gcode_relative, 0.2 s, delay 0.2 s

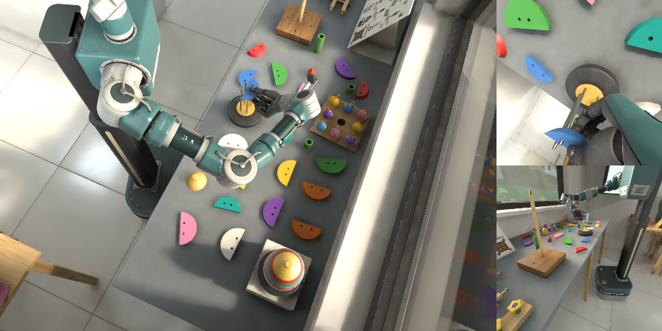R 398 69 957, -91 42 -2, 3 3 -100, 9, tips 16 35 124, 23 59 125, 6 58 125, -10 43 56, -22 42 51. Base. Camera 384 -652 2061, 1 38 -93, 100 6 4

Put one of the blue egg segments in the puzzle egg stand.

G91 G1 X-0.1 Y0.3 Z-1.5 A0.0 B0.0 C0.0 S11.2
M100 (thumb) -0.5 -5.6 1.2
M100 (index) 0.3 4.3 0.7
M100 (middle) 0.1 4.3 0.9
